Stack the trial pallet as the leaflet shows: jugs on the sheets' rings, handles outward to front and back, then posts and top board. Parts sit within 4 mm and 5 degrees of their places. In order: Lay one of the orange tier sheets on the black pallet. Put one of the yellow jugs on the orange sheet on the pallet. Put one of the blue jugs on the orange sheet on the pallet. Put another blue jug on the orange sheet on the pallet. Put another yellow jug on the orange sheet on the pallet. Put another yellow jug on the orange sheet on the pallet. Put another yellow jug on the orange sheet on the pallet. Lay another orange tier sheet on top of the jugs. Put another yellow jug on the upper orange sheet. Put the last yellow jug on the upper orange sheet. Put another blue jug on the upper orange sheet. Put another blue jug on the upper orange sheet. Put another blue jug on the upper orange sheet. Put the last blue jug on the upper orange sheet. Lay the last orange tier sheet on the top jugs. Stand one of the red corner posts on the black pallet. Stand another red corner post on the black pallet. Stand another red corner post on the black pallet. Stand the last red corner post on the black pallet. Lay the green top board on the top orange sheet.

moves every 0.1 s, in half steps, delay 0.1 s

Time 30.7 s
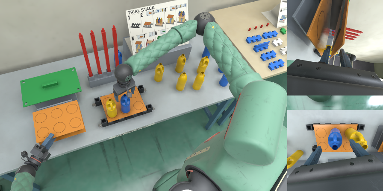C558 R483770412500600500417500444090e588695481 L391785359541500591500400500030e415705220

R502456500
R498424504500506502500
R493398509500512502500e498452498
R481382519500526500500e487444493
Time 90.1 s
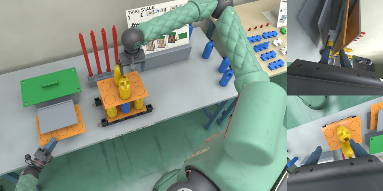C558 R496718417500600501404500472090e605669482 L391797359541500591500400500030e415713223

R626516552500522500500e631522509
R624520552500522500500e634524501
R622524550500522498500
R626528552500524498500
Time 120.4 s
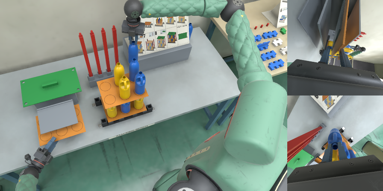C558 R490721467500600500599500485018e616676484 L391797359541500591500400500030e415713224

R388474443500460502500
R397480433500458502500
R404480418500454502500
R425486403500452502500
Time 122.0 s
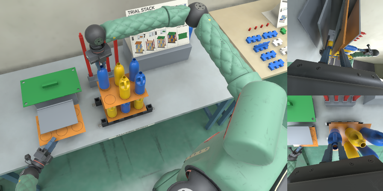C558 R455724426500600500583500556018e573676473 L391797358541500591500400500030e415713223

R508498503
hold
hold
hold
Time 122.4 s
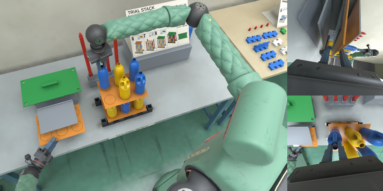C558 R455724426500600500583500556018e573676474 L391797359541500591500400500030e415713224

R504504500
R504512502
R504514504
R504510502
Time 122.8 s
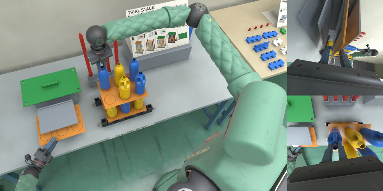C558 R455726426500600500583500556018e573677474 L391797359541500591500400500030e415713223

R504504500
hold
R504498500
hold
R504498500500500500540
R504498500500500500540
R504498500500500500540
R504498500500500500540
R504498500500500500540
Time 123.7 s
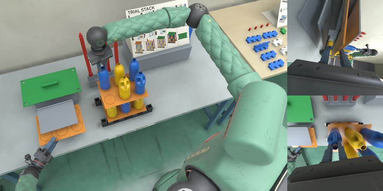C558 R456727427500600500583500556018e574677474 L391797359541500591500400500030e415713224

R502498500500500500540
R502498500500500500540
R504498500500500500540
R504496500500500500532
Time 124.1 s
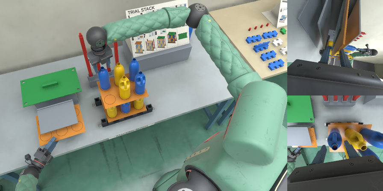C558 R455727427500600500583500556058e573678474 L391797359541500591500400500030e415713224

hold
hold
hold
R504494500
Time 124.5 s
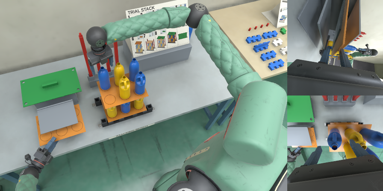C558 R455727427500600500583500556090e574677474 L391797359541500591500400500030e415713223

R504480500
R504458502
R513430509
R527414518
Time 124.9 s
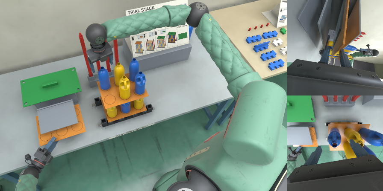C558 R456719427500600500583500556090e574674474 L391797359541500591500400500030e415713223

R555424538
R578446559
R597474576
R606496581500500500500e600514531
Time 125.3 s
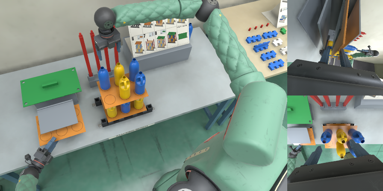C558 R468708436500600500583500556090e585670477 L391797359541500591500400500030e415713224

R606514581e602518527
R606522581
R603530577
R606534579
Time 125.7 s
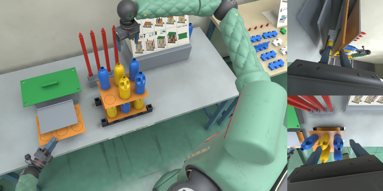C558 R490712454500600500583500556090e609673483 L391797359541500591500400500030e415713224

R603538577
R601538577e598530503
R604540579e596524498
R601540575
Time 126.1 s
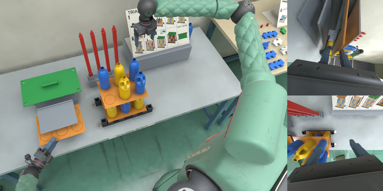C558 R514721473500600500583500556090e640681485 L391797359541500591500400500030e414713224

R601542575
R601542577
R602542579
R601540577e579522481
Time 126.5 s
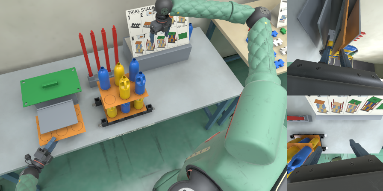C558 R533730487500600500583500556090e657686483 L391797359541500591500400500030e415713224

R603538577e579514477
R603534577
R606534579
R601530577
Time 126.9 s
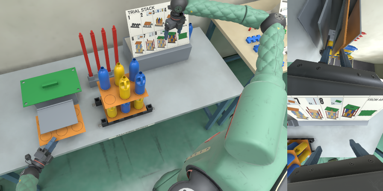C558 R557739506500600500583500556090e680691475 L391797359541500591500400500030e415713223

R602528579e553508476
R604526581
R604522583
R604520583
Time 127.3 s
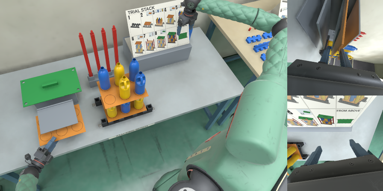C558 R576745522500600500583500556090e691692471 L391796359541500591500400500030e414713224

R600516588
R592512590502502500500
R585512599
R575516605e479500511
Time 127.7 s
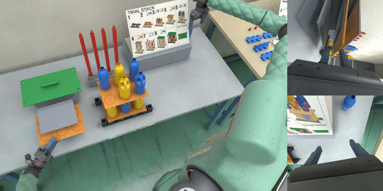C558 R596749541500600500583500555090e699694466 L391796359541500591500400500030e414713224

R548522611e452500531
R520532617e423504545
R490550613e399510555
R467564600
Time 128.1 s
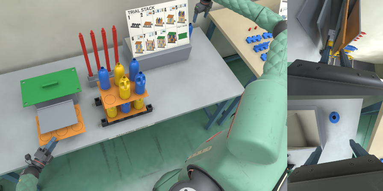C558 R605757569500600499584501555090e687695472 L391797359541500591500400500030e414713224

R461576573
R467582544502502500500
R481566519
R490542505
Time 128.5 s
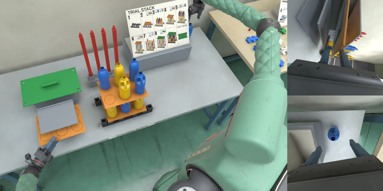C558 R599772580500600499584501554090e675699478 L391797359541500591500400500030e414713224

R498518498
hold
hold
hold
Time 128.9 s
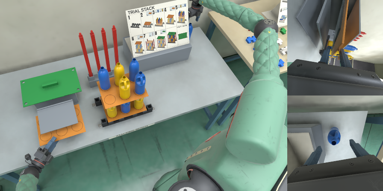C558 R598777580500600500584500554090e672701479 L391796359541500591500400500030e414713224

R498498498
hold
R500502498500506500500
R498510500500520500500
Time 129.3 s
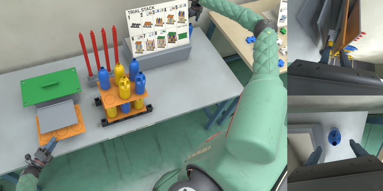C558 R598777581500600500584500554090e672701479 L391797359541500591500400500030e414713224

R494518500500530500500
R494518500500532500500
R496512500502524500500
R500504500502512500500
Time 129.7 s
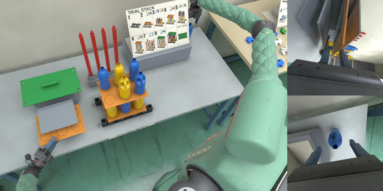C558 R597781581500600499593500536090e670703479 L391797359541500591500400500030e414713224

hold
hold
hold
hold
R498496496
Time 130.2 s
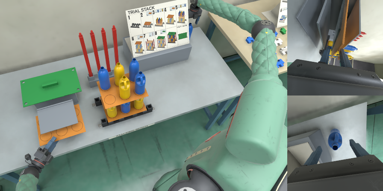C558 R597782581500600500594500533090e670703479 L391796359541500591500400500030e414713224

R496494494
hold
hold
hold
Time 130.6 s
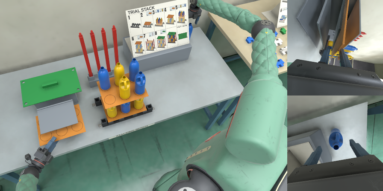C558 R596782581500600500594500533090e670703479 L391797359541500591500400500030e414713224

R502496496500500500460
R502496496500500500460
R502496496500500500460
R502496496500500500460
R500496496500500500460
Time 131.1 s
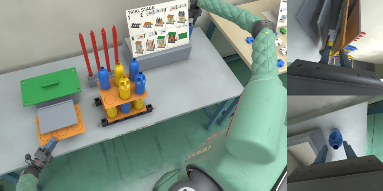C558 R597782581500600500594500533050e670703479 L391797359541500591500400500030e414713224

R500496498500500500460
R500496498500500500469
hold
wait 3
R502470496
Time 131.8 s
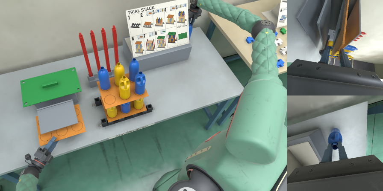C558 R597782581500600500594500533019e670703479 L391797359541500591500400500030e414713224

R502440496e486480507
R500402494
R497372490500498500500
R501356482500496500500
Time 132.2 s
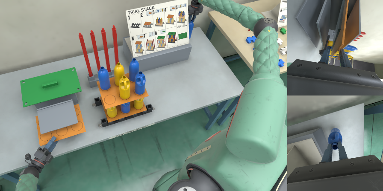C558 R597767580500600500594500533019e673697478 L391796359541500591500400500030e414712224

R500348476500494500500
R502346466500492500500
R499354454498490500500e506464496
R500360438498486500500e515464491
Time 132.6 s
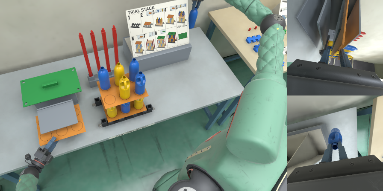C558 R597740576500600500593500537019e677691477 L391796359541500591500400500030e414712224

R499366422500480500500
R499382400500472498500
R498406384498468498500
R493430368498462500500
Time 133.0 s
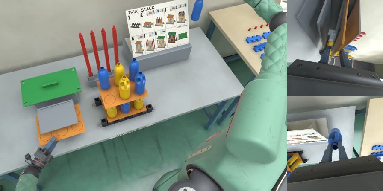C558 R597711557500600501585499553019e689685471 L391796359541500591500400500030e414713224

R488452356498456500500
R486476351498452500500
R482490349498448500500
R476502349496444500500
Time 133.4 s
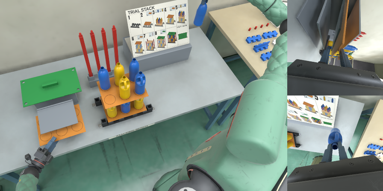C558 R595702532500600502568499574019e698686467 L391796359541500591500400500030e414713224

R470508354496440500500
R464510356498436500500
R456506359498434500500e490496505
R449500361498430500500e477486514
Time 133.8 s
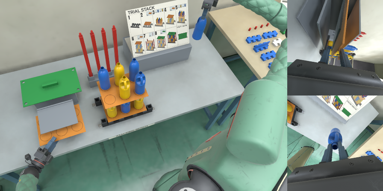C558 R588704498500600501525499597019e704688463 L391797359541500591500400500030e414713224

R441494368498426500500
R431488374498422500500
R426482383496422500500
R420476389498420500500e409466546
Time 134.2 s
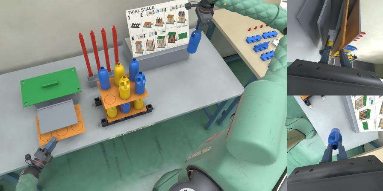C558 R577703474500600501478499598019e698685466 L391797359541500591500400500030e414713224

R415470395498420500500e397458547
R409464400498420500500
R404460406498420500500
R400456414498422500500
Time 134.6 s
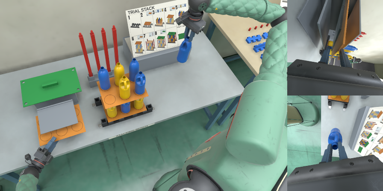C558 R559697452500600501428500570019e679677475 L391797359541500591500400500030e414713224

R396452419498424500500e352456534
R395450427500428500500e349456524
R391446429500430502500e345456514
R389444433498434502500e354442500
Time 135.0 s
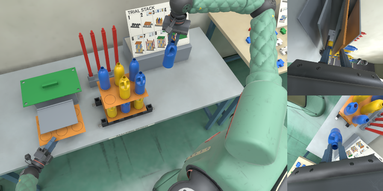C558 R537687435501600500402501521019e649667482 L391797359541500591500400500030e414713224

R386440437498436502500e355434488
R382442442500440502500e352448482
R378450446500444502500e346460474
R372462448500446500500e359448463
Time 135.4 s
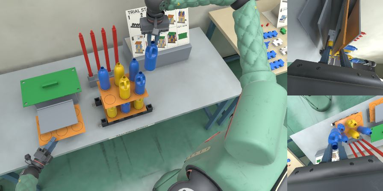C558 R512676422500600500404500473019e619654480 L391797358541500591500400500030e414713224

R370478451500448502500e359460457
R375508452500452502500e363494463
R385544460500458502500e372528470
R404582470500466502500e392548479
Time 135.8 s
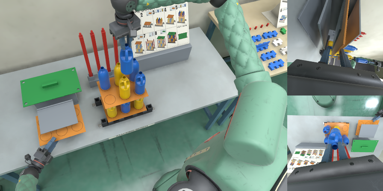C558 R481673409501600500423501436019e584648470 L391797358541500591500400500030e414713224

R426610479500476502500e417564490
R449632485500484502500e438574498
R467640490500490502500e456580505
R484636495500494502500e470578508
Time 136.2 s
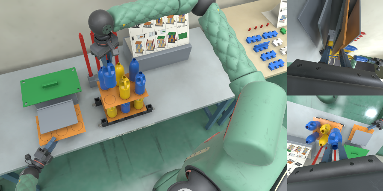C558 R466694405501600500435501424019e574657469 L391797359541500591500400500030e414713224

R494624498
R500594500
R502562500
R504530500
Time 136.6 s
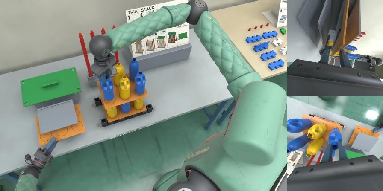C558 R463721404500600500437500423019e570672472 L391797359541500591500400500030e415713223

hold
hold
hold
hold
R504498502
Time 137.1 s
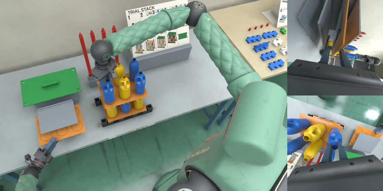C558 R463724404500600500437500423019e570673472 L391797359541500591500400500030e415713223

R506498504
hold
hold
hold
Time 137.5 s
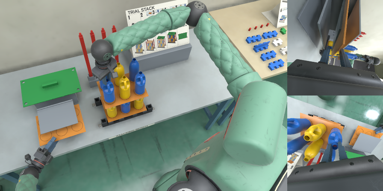C558 R463724405500600500437500423019e571673472 L391797359541500591500400500030e414713224

R502504502
R502512504
R504514504
R504510504
R504506502
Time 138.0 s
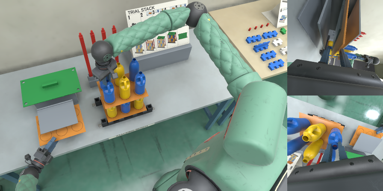C558 R463726405500600500437500423019e571675472 L391797359541500591500400500030e415713224

hold
hold
hold
hold
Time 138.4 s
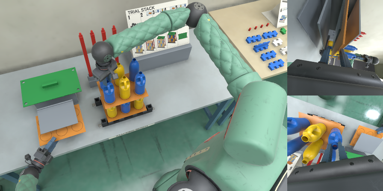C558 R463727406500600500437500423019e571675472 L391797359541500591500400500030e415713224

hold
R502500498
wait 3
R504500500498498500540 L502496500500500500470
hold
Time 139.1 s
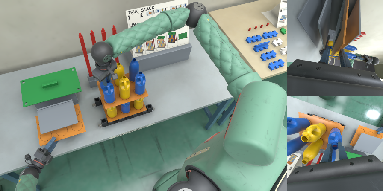C558 R463728405500600501437501423019e571675472 L391797359541500591500400500030e414713224

hold
hold
hold
hold
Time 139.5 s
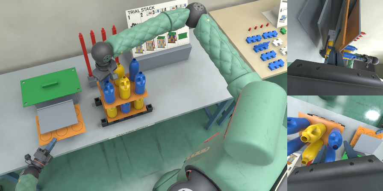C558 R463728405501600500437500422059e571676472 L391797359541500591500400500002e415713224

R504486500
R504470500
R503452510500508502500
R504436528500520502500
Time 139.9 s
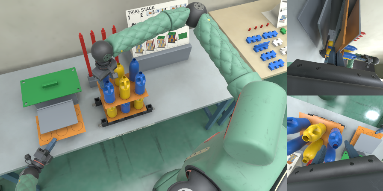C558 R463725405500600500437500422059e571674472 L391797359541500591500400500002e415713224

R507428552500538500500e514464499 L506490494
R509430574500554500500e524462502 L511478483
R512442587500564500500 L521472456
R514450595500570500500 L535476422
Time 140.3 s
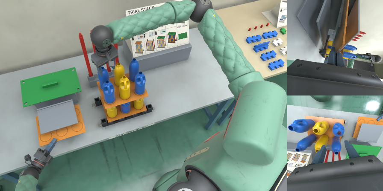C558 R464712415500600500420500441059e577667473 L391795357540500591500400500002e415712221

R515456597500572500500 L545486393
R515462597502574500500 L552492378
R515470597502574500500e524486504 L556496376
R515476599500574500500e524488504 L556498380
